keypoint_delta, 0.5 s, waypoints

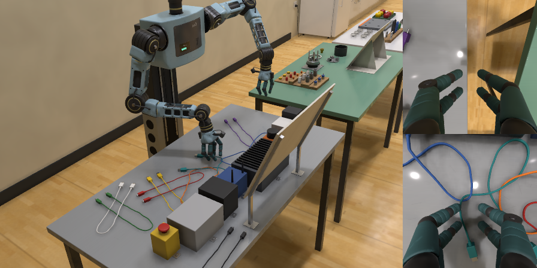R 4 1022 1598, 20 97 -13, -55 0 -84, 28, tips 19 -23 131, 19 22 131, -19 23 131, -19 -23 131. L 308 930 2096, 0 100 0, 60 0 80, 24, tips 19 20 131, 19 -20 131, -19 -21 131, -19 21 131. Base. Camera 1051, -3 49 87, 100 6 0

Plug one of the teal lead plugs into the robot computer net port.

R477456514461508532455508524t500501500i500500500m500499500r500501500 L500500500503500503497500496t500501500i500500500m500499500r500501500 B500500500
